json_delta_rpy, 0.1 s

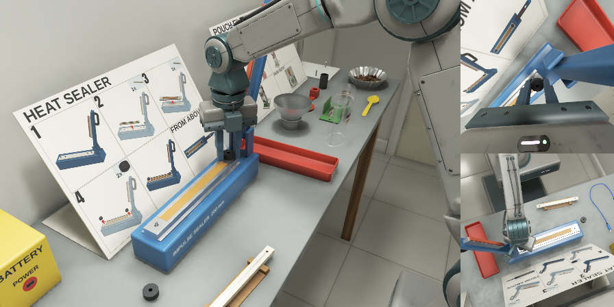R 560 -135 94, 0 0 -100, -67 -74 0, 25. Camera 204 443 544, 43 -71 -55, -85 -52 0

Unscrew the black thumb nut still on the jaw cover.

{"arm": {"position": {"x": -0.3, "y": 0.4, "z": 0.0}, "rotation": {"roll": 0.0, "pitch": 0.0, "yaw": -11.5}, "grip": 0.36}}
